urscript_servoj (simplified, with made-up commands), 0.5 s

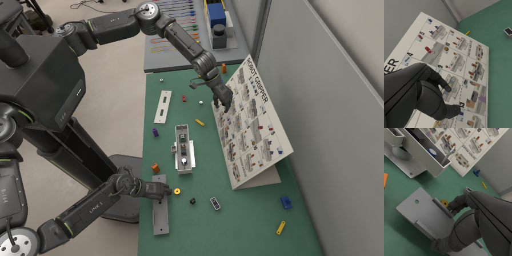R joints 64 59 -102 117 22 -48 70, 455 -190 49, 0 0 -100, 96 29 0, 53, tips 13 7 105, 19 72 105, 5 72 105, -8 34 48, -18 34 44. L joints 94 35 -109 75 90 -39 14, 658 150 201, 0 0 -100, -87 49 0, 16, tips 12 -19 105, 13 -59 106, 5 -36 62, -8 -34 55, -18 -33 50. Torso joints 799. Base. Camera 690 -424 912, -16 54 -83, 98 18 -7
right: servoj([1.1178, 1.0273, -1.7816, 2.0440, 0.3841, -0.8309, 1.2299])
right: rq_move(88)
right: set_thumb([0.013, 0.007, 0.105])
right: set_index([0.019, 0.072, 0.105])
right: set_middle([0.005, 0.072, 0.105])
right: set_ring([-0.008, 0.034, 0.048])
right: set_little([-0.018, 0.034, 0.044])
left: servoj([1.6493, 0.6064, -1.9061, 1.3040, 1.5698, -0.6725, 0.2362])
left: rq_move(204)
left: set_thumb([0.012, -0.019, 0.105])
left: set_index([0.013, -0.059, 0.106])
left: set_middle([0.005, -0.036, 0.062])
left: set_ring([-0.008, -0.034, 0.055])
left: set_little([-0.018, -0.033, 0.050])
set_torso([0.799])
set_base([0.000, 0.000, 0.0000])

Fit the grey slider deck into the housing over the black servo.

right: servoj([1.2932, 0.8044, -1.6978, 2.1357, 0.5948, -1.1838, 1.2629])
right: rq_move(135)
right: set_thumb([0.014, 0.029, 0.102])
right: set_index([0.019, 0.063, 0.105])
right: set_middle([0.005, 0.062, 0.103])
right: set_little([-0.018, 0.035, 0.043])
left: servoj([1.6474, 0.6054, -1.9058, 1.3014, 1.5702, -0.6715, 0.2345])
left: set_index([0.013, -0.060, 0.106])
left: set_middle([0.005, -0.037, 0.062])
left: set_little([-0.018, -0.033, 0.049])
